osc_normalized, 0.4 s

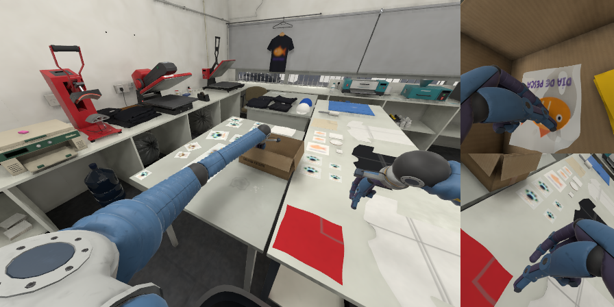R 619 -161 202, -9 9 -99, 99 9 -8, 17, tips 17 18 144, 15 67 142, 6 33 80, -9 31 70. L 966 298 33, -16 -8 -98, -86 -47 18, 0, tips 16 -30 145, 16 -51 141, 6 -35 80, -9 -31 70. Camera 81 43 648, 73 41 -54, 49 -87 -1

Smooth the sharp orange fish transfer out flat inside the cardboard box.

[0.000, 0.000, 0.000, 0.000, 0.000, 0.000, 0.68, 0.000, 0.000, 0.000, 0.000, 0.000, 0.000, 0.000, 0.000, 0.000, 0.000, 0.000, 0.000, -0.001, 0.001, -0.060, 0.000, 0.004, 0.015, 1.00, 0.000, 0.011, -0.002, -0.002, -0.021, 0.008, 0.000, -0.001, 0.008, 0.000, 0.002, 0.006]
